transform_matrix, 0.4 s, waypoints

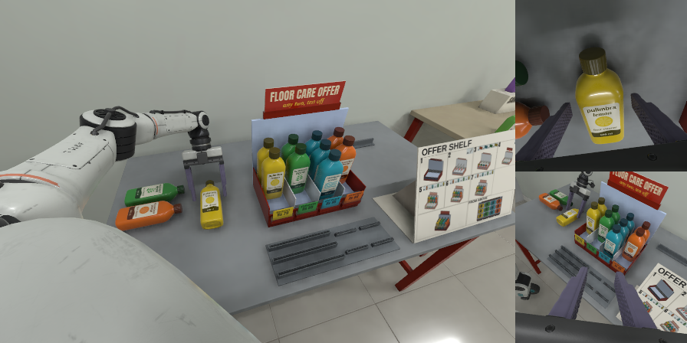R 573 -176 415, 7 74 -67, 99 -10 0, 44. L 427 472 45, -31 -35 -88, 75 -66 0, 96. Base. Head 36 42. Camera 138 49 592, 60 44 -67, 59 -81 0
right matrix: 0.071 0.995 0.075 0.573 0.668 -0.103 0.737 -0.176 0.741 -0.003 -0.671 0.415; gripper: 0.044
left matrix: 0.584 0.749 -0.315 0.427 0.661 -0.663 -0.352 0.472 -0.472 -0.003 -0.882 0.045; gripper: 0.096
base: 0.000 0.000 0.000
head: 0.628 0.733

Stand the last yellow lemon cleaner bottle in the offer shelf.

right matrix: 0.071 0.995 0.075 0.573 0.667 -0.103 0.737 -0.175 0.741 -0.003 -0.671 0.415
left matrix: 0.584 0.749 -0.312 0.422 0.661 -0.662 -0.352 0.467 -0.470 -0.001 -0.883 0.024
head: 0.627 0.733
